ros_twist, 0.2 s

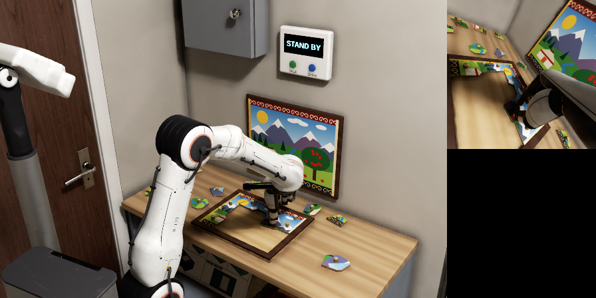R 643 -49 42, 6 5 -100, 87 48 8, 4, tips 22 48 177, 23 84 179, 9 64 92, -14 59 82, -31 59 74. Base. Camera -583 -567 952, 78 44 -45, 47 -88 -5

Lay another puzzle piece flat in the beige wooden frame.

twist: {linear: {x: 0.006, y: 0.004, z: 0.043}, angular: {x: 0.00, y: 0.01, z: 0.04}}
gripper: {position: 0.011}
thumb: {thumb_x: -0.001, thumb_y: 0.000, thumb_z: 0.000}
index: {index_x: 0.000, index_y: 0.008, index_z: 0.000}
middle: {middle_x: 0.000, middle_y: -0.001, middle_z: 0.017}
ring: {ring_x: 0.000, ring_y: -0.006, ring_z: 0.037}
little: {little_x: -0.001, little_y: -0.001, little_z: 0.017}
cmd_vel: {linear: {x: 0.000, y: 0.000}, angular: {z: 0.00}}
